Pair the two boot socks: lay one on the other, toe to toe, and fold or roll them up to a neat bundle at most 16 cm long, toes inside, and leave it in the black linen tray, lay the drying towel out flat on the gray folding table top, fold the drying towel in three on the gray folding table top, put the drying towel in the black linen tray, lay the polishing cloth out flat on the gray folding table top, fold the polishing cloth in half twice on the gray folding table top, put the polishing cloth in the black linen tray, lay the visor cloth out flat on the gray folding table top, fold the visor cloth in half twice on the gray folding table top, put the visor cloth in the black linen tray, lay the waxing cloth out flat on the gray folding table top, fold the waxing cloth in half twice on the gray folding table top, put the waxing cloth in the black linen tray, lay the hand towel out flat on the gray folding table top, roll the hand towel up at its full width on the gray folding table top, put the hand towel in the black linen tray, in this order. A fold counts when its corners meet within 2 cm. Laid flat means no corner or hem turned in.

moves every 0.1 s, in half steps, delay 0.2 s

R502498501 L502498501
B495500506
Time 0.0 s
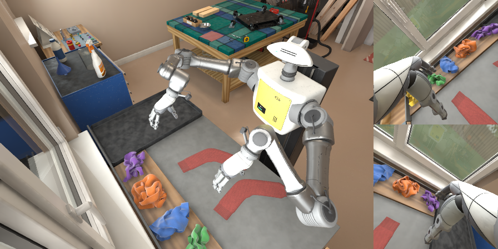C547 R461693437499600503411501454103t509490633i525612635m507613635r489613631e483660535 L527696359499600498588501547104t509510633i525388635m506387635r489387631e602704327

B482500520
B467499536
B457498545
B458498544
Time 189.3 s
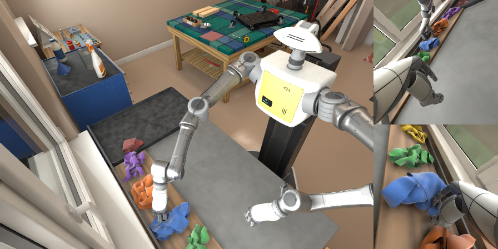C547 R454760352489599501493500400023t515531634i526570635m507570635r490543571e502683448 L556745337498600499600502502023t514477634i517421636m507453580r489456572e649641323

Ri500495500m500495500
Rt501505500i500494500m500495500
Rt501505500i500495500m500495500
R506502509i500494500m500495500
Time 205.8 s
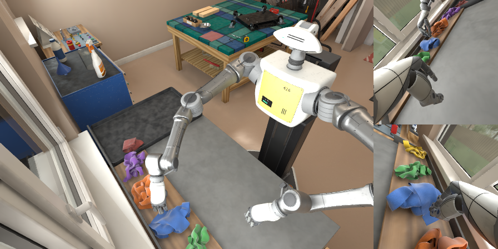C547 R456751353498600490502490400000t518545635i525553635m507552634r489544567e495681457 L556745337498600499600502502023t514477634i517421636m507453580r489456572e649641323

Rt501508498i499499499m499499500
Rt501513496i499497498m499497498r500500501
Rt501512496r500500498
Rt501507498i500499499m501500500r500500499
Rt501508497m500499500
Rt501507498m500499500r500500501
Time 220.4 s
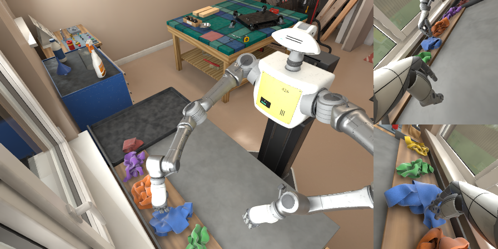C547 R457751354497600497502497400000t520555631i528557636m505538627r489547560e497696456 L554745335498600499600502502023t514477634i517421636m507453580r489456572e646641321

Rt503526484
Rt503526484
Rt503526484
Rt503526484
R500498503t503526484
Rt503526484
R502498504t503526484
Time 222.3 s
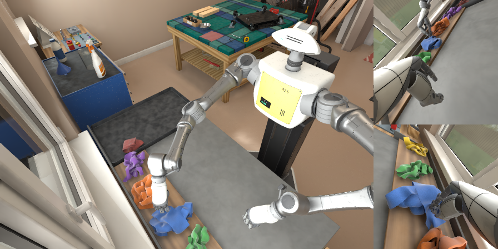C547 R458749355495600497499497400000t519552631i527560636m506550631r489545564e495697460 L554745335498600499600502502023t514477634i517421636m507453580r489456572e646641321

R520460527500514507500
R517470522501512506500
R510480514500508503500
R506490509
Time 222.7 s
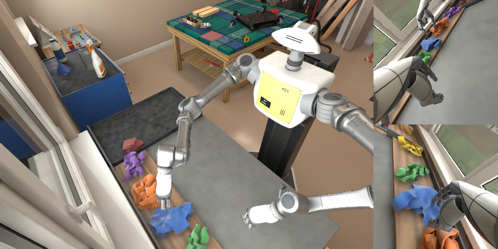C547 R461741360490599497488496401048t513519634i526583636m507583635r489543571e490700470 L554745335498600499600502502023t514477634i517421636m507453580r489456572e646641321

R502496504
hold
hold
hold
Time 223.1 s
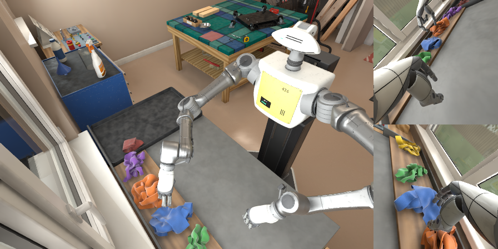C547 R463738362488599498485496401049t513518634i526583636m507584635r489543571e490701472 L554745335498600499600502502023t514477634i517421636m507453580r489456572e646641321

hold
R500498503
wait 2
Ri500501500
R500498503t499495501i500507502m500503501r500500503
Rt498486501i500517502m500512501r500499520
Rt496478500i499520501m500521501r498522550
Rt497478498i499518498m500524499r497559556
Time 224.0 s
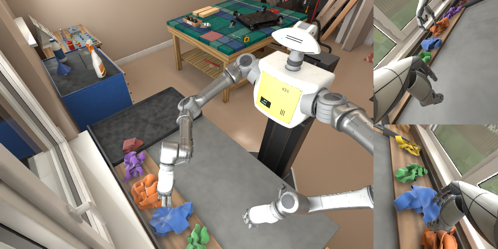C547 R462738362488599498485496401055t513515635i526588637m507586636r489543573e490701472 L554745335498600499600502502023t514477634i517421636m507453580r489456572e646641321

Rt498485497i499513497m500517498r499562538
Rm500509499r502544510
Rr502521499
Rr501511498
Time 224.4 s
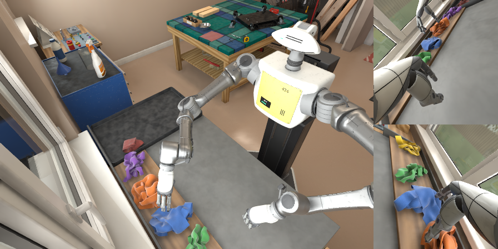C547 R462738362488599498485496401102t509491633i525609636m507611635r487599633e490701472 L554745335498600499600502502023t514477634i517421636m507453580r489456572e646641321

R499500502500502500500t501506501i500498500m500496500r500498499
R492504497501506498500t501509501i500494501m500493500r500491499
R484510491500512497500t502512501i500492500m500490500r500488500
R476514488498518496500t502511500i500494499m500489500r500490500
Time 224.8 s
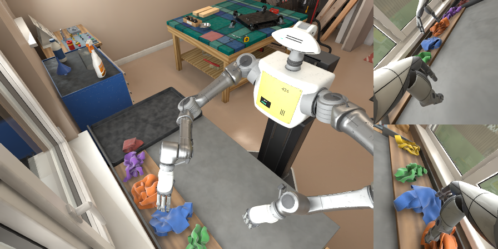C547 R462739361488599498484496401103t509491633i525611635m507612635r489611631e490701472 L554745335498600499600502502023t514477634i517421636m507453580r489456572e646641321

R472518488498520496500t502511500m500489500r500490500
R473522486498522496500t502510500i500495499m500489500r500489500
R476522488500524497500t502510500i500493500m500489500r500489500
R481522489500524497500t501504500i500490500m500489500r500495500
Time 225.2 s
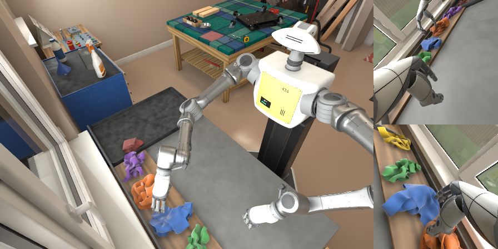C547 R457743358492600499471497404075t511507634i524600636m507597635r489594631e492701467 L554745335498600499600502502023t514477634i517421636m507453580r489456572e646641321

R481522492498522496500t501503500i500489500m500495500r500496500
R485522494498522496500t500503500i500491500m500496500
R488524496498520499500i500496500
R495524497498516499500t500501500
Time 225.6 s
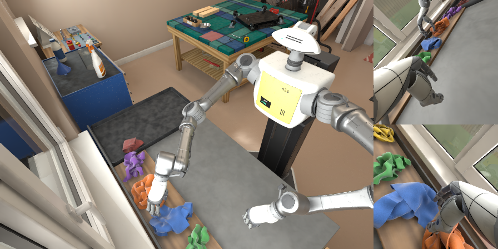C547 R453748355496600500455498411057t513514634i524588636m507586635r489586631e496701461 L554745335498600499600502502023t514477634i517421636m507453580r489456572e646641321

R497524498498510499500t500505500i500497500m500498500
R498522499500506500500t500501500i501499500m499500500
R497522500
R499524502499502502500m500501500
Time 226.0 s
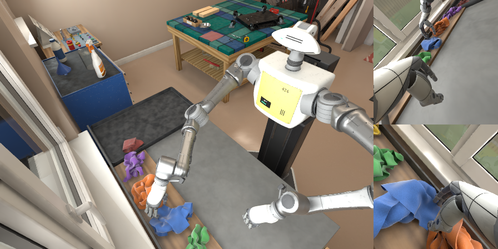C547 R451753354497600500446498416050t513518634i524585636m507584635r489585631e499702458 L554745335498600499600502502023t514477634i517421636m507453580r489456572e646641321

R499522502499504502500
R499518504
R499510504
R502504504
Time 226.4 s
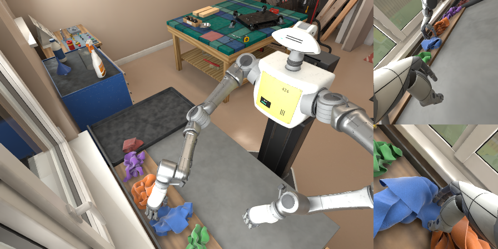C547 R451758353497600500444498417051t513517634i525585636m507585635r489585631e502704456 L554745335498600499600502502023t514477634i517421636m507453580r489456572e646641321

Ri499500500
hold
hold
hold
R502502504
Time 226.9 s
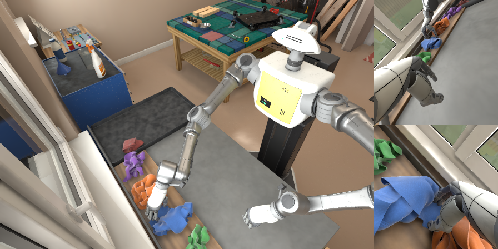C547 R451759353496600500444498417051t513517634i524585636m507585635r489585631e502704455 L554745335498600499600502502023t514477634i517421636m507453580r489456572e646641321

R502504504
hold
R502504504
R502506504
hold
Ri501500499
hold
Ri501500500
R502506504
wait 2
Rt500503500i500498500m500498500r500497500
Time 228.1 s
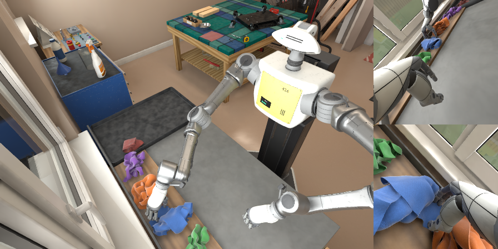C547 R450760353496600499444497417051t513517634i525584635m507584635r489585631e503704455 L554745335498600499600502502023t514477634i517421636m507453580r489456572e646641321

Rt501505500i500496500m500496500r500495500
Rr500495500
Rt501504500i500496500m500496500r500495500
R503506507t501504500i500496500m500496500r500495500
Rr500495500
Rt501504500i500496500m500496500r500495500
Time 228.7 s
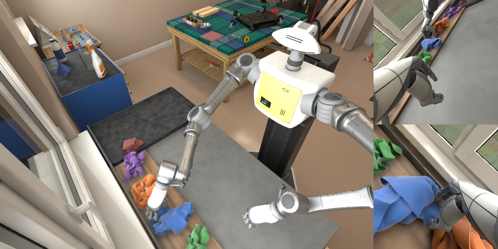C547 R450760353496600499444497417044t514521634i525582635m507581635r489580631e503704455 L554745335498600499600502502023t514477634i517421636m507453580r489456572e646641321

Ri500496500r500495500
Rt501504500m500496500r500495500
Ri500496500m500497501r500495500
Rt501504500m500497501r500495500
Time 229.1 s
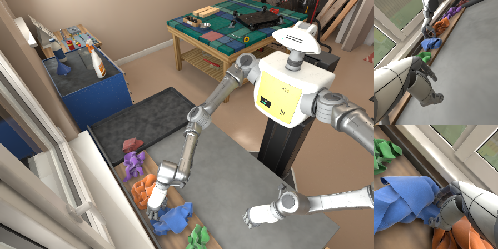C547 R451760353496600499444497417037t514525634i525579635m507577635r489573631e503704455 L554745335498600499600502502023t514477634i517421636m507453580r489456572e646641321

Ri500496500m500496500r500495500
Rt501504500i500496500m500496500r500495500
Ri500496500m500496500r500495500
Rt501504500i500496500m500496500r500495500
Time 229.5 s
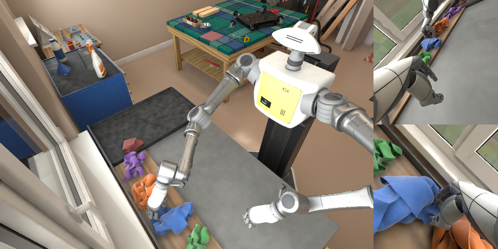C547 R450760353496600499444497417030t515529634i525576635m507574635r489567631e503704455 L554745335498600499600502502023t514477634i517421636m507453580r489456572e646641321

Ri500496500m500496500r500495500
Rt501503500i500496500m500496500r500495500
Rt501504500i500496500m500496500r500495500
Ri500496500m500496500r500495500
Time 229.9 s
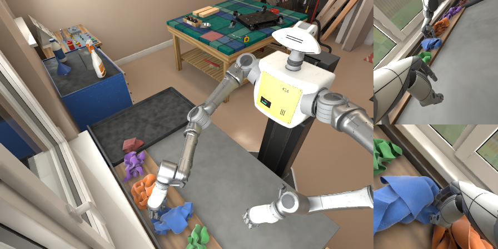C547 R450760353496600499444497417022t516533634i525572635m507570635r489561631e502704455 L554745335498600499600502502023t514477634i517421636m507453580r489456572e646641321

Rt501504500i500496500m500496500r500495500
Rt501504500i500496500m500496500r500495500
Ri500495500m500496500
Rt501504500i500495500m500496500
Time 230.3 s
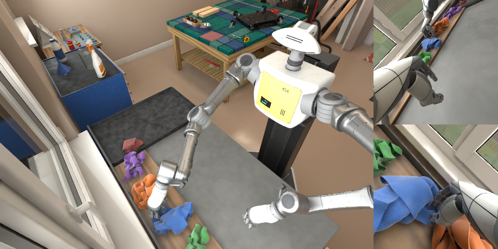C547 R450760353496600499444497417015t516536634i525569635m507566635r489555632e503704455 L554745335498600499600502502023t514477634i517421636m507453580r489456572e646641321

Rt501504500i500495500m500495500
Rt501505500i500494500m500495500
Rt501505500i500499500m499495500
Rt501506500m499495500
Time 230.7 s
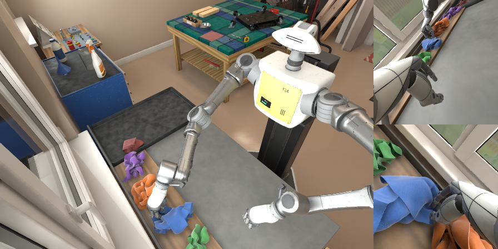C547 R450759353496600499444497417008t517539634i525565636m507562635r489551632e502704455 L554745335498600499600502502023t514477634i517421636m507453580r489456572e646641321

R503508507t501506499m500494499
Rt501507499m500498499
Rt501506498i500496499m500498499r500503500
R501506506t501510496i499493498m500497498
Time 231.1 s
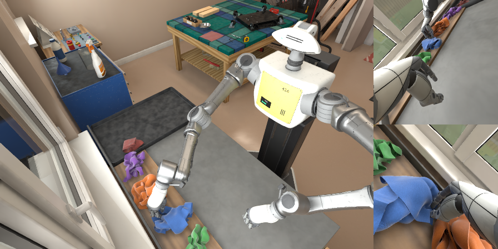C547 R450759353496600499444497417003t517542635i525564636m506559636r489551632e502704455 L554745335498600499600502502023t514477634i517421636m507453580r489456572e646641321

Rt501513495i499492497m500496498
Rt501512496i499494498
Rt501511497
Rt501510497
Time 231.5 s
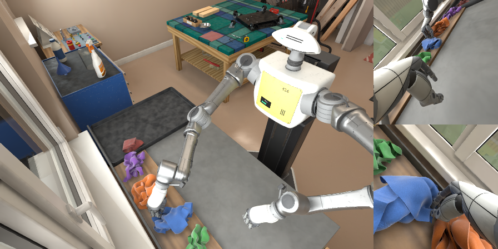C547 R450759353496600500444498417000t518545634i525562635m507558635r489554632e502704455 L554745335498600499600502502023t514477634i517421636m507453580r489456572e646641321

Rt501510496
R502504504t501510496
R505498503t501510496
R507492505t501510497
R508482506t501509497
R509472504t501509497
R509468504t501509497
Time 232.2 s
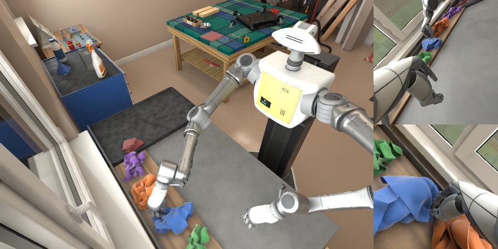C547 R451759353496600500444498417000t518547634i525562635m507559636r489554632e502704456 L554745335498600499600502502023t514477634i517421636m507453580r489456572e646641321

R509468504t501509497
R509470504t501509497
R510470502t501508497
R510470502t501508497
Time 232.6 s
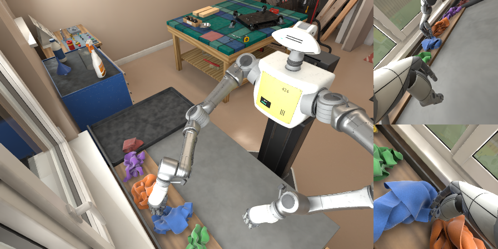C547 R453753354496600500444498417000t518547634i525562635m507559636r489554632e500704458 L554745335498600499600502502023t514477634i517421636m507453580r489456572e646641321

R510470502t501508497
R508476503t501509497
R505482503t501509497
Rt501509497
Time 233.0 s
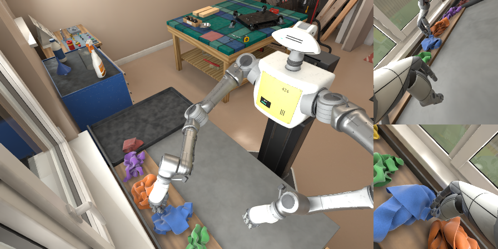C547 R455747353496600500444498417000t518547634i525562635m507559636r489554632e499703459 L554745335498600499600502502023t514477634i517421636m507453580r489456572e646641321

Rt501508497
Rt501508497
Rt501508497
R503494502t501508497
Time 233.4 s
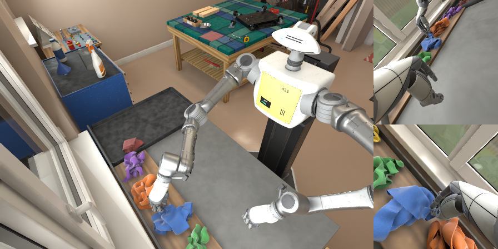C547 R455745353496600500444498417000t518547634i525562635m507559636r489554632e499702459 L554745335498600499600502502023t514477634i517421636m507453580r489456572e646641321

R507482500497498500500t501509497
R513466495496498502500t501509497
R521446491492496504500t501509497
R528430488491494506500t501508497
R529426491491492506500t501508497
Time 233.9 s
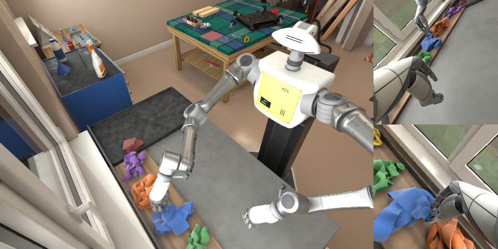C547 R456742353496600499445496417000t518547634i525562635m507559636r489554632e498702459 L554745335498600499600502502023t514477634i517421636m507453580r489456572e646641321

R528426495491492506500t501508497
R526426501489494505500t501508497e485484511
R524428507488494506500t501509497
R522428513485492507500t501509497
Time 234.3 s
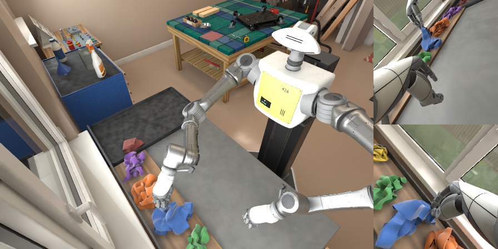C547 R462727350492599491450488414000t518547634i525562635m507559636r489554632e496700461 L554745335498600499600502502023t514477634i517421636m507453580r489456572e646641321

R522428518484490506500t501508497
R519428521483490507500t501508497
R521428522483490507500t500507497
R523430523483490507500t500506498
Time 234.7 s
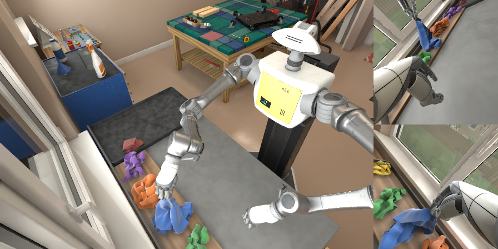C547 R466712351487597481455477414000t518549633i524559634m507559636r489554632e492699466 L554745335498600499600502502023t514477634i517421636m507453580r489456572e646641321

R525430523483490507500t500506498
R527430524483490507500t500506498
R530432524483490507500t500506498
R529436525483488507500t500506498
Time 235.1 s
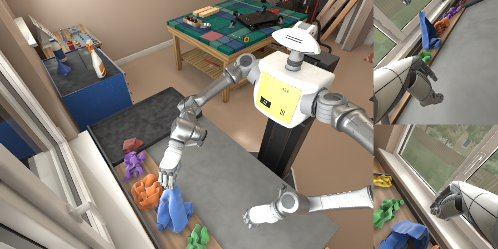C547 R471697355483593467463463415000t519550633i525560635m507556635r489554632e489700472 L554745335498600499600502502023t514477634i517421636m507453580r489456572e646641321

R529440528483488507500t500506498r500501500e488498528
R530442534481486506500t500505498
R530444541482484505500t500505498
R531446549483482503500t500505498
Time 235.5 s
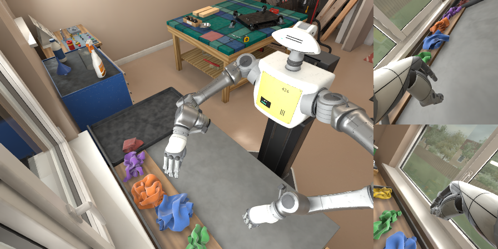C547 R477683359481587454472450418000t519550633i525560635m507556635r489554632e487700478 L554745335498600499600502502023t514477634i517421636m507453580r489456572e646641321

R531450554483482503500t500506498
R525458547486484502500t500506498
R516472536492490501500t500506498
R509486519496494499500t500505498
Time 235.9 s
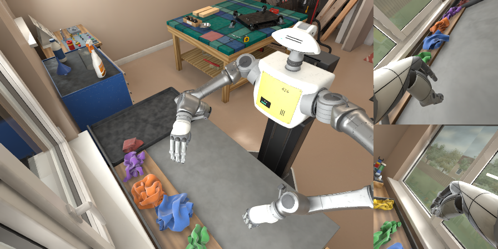C547 R483672368485579441484439422000t519550633i525560635m507556635r489555632e484701487 L554745335498600499600502502023t514477634i517421636m507453580r489456572e646641321

Rt500505498
Rt500505498
Rt500506498
R501496506t500506498 L500496503
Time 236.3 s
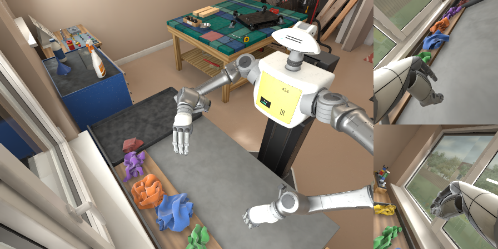C547 R486668372488577437488436424000t519550633i525560635m507556635r489555632e483701491 L554745335498600499600502502023t514477634i517421636m507453580r489456572e646641321

R501488506t500506498e500488500 L500486503e494490498
R500472503t500505498e501474498 L500472503e494476498
R500456503t500506498i499496499m500498499e500458497 L500456503e494460498
R502446504t500506498e498450496 L502446504e494450501
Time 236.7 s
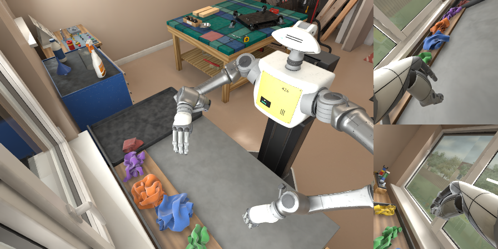C547 R486667372488577437488436424000t519550633i525560635m507556635r489555632e483700491 L554743335498600499600502502023t514477634i517421636m507453580r489456572e646641321

R502446504t500506498e498450496 L500444503e494448501
R500450503t500506497m499497499e500454497 L500450503e494454501
R500456503t500506497e500456497 L500456503e493458500
R500460503t500506497e501460498 L500460503e493462500
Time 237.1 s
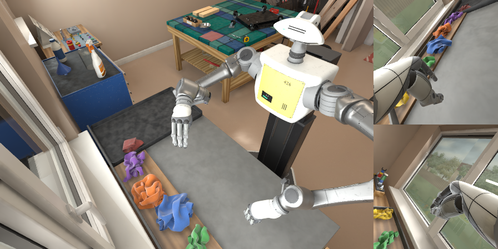C547 R486656372488577437488436424000t519550633i524560635m507556635r489555632e483690491 L554733335498600499600502502023t514477634i517421636m507453580r489456572e647631321

R499466504t500506498e503466500 L500466503e492468497
R501480506t500506498e504478501 L500480503e492482497
Rt500506498 L500492503
Rt500506498
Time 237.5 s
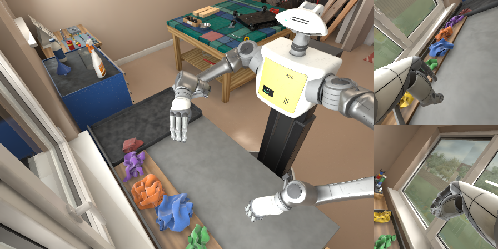C547 R485648372488577437488436424000t519550633i524560635m506555634r489555632e483682491 L554725335498600499600502502023t514477634i517421636m507453580r489456572e647622321

Rt500506498
R500496503t500506498
Rt500506498
Rt500506498 B494500500
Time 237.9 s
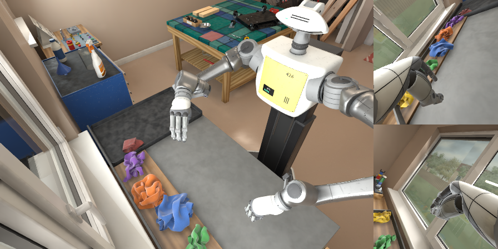C547 R486649372488577437488436424000t519550633i524560635m506555634r489555632e483681491 L554725335498600499600502502023t514477634i517421636m507453580r489456572e646621321

Rt500506498 B480500500
Rt500506498 B465500500
Rt500506498 B455500500
Rt500506498 B455500500
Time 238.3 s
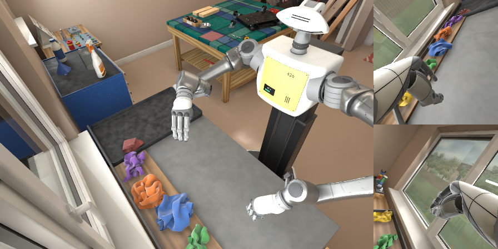C547 R488650374488577437488436424000t519550633i524560635m506555634r489555632e486681493 L557726337499600500600501502023t514477634i517421636m507453580r489456572e649621323

Rt500506497 B464500500
Rt500506497 B481500500
Rt500506498
Rt500506498
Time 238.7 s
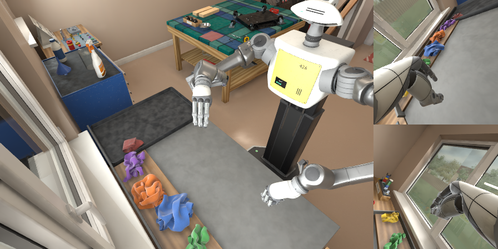C547 R506647387487576437489435425000t519550633i524560635m506555634r489555632e500681503 L574724349498600499600502502023t514477634i517421636m507453580r489456572e664621333

Rt500506498
Rt500506498
Rt500506498
Rt500506498
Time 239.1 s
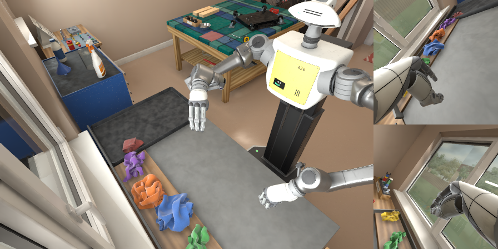C547 R502649384488577437488436424000t519550633i524560635m506555634r489555632e501681504 L571726347499600500600501502023t514477634i517421636m507453580r489456572e664622334

Rt500506497
Rt500506497
Rt500506498
Rt500506498
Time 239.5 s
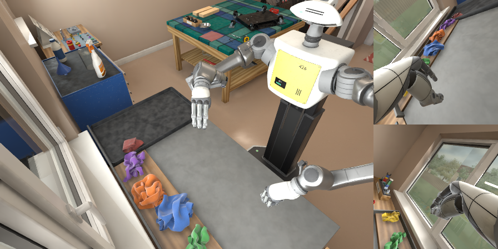C547 R504648385488577437488436424000t519550633i524560635m506555634r489555632e501681504 L572725348498600499600502502023t514477634i517421636m507453580r489456572e664621334

R503500507t501509497i499494498m500498499
R499512509503502500500t501514494i499491497m500496499
R492528511507504497500t501514494
R484544516511504498500t501514494m500496498
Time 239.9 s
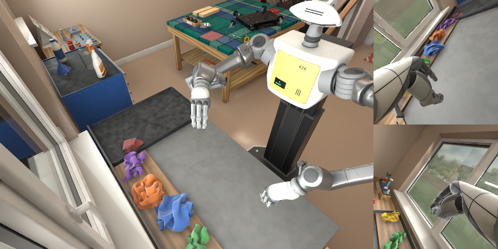C547 R504649385488577437488436424000t519551633i524560635m506555634r489555632e501681504 L572725348498600499600502502023t514477634i517421636m507453580r489456572e664621334

R480556518514506498500t501513494i498490496
R479560522514506498500t501513494
R479560522514506498500t501513494
R478560524514506498500t501513494
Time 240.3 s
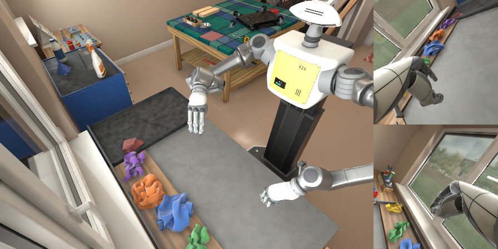C547 R500659388487582444484443420000t519552633i525560635m506553634r489555632e502683507 L572725348498600499600502502023t514477634i517421636m507453580r489456572e664621334

R481556521512506496500t501513494
R484546516511504498500t501513494
R489532512508504499500t501513494
Rt501513494
